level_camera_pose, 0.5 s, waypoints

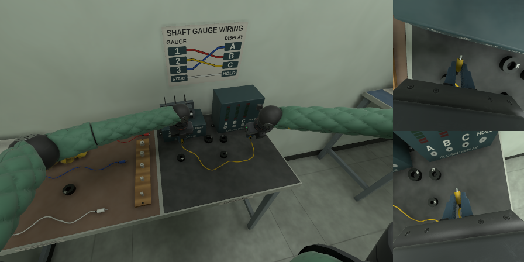R 264 614 594, -9 91 41, 98 0 22, 12. L -78 682 622, -3 99 13, 97 0 22, 12. Base. Camera 745, 0 70 71, 100 0 0
R566653399491591541598500522012 L480671405497599513597500522012 B500500500

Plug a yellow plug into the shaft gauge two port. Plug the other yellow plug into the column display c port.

R566655399491591541598500522000 L480673407497599514597500522000
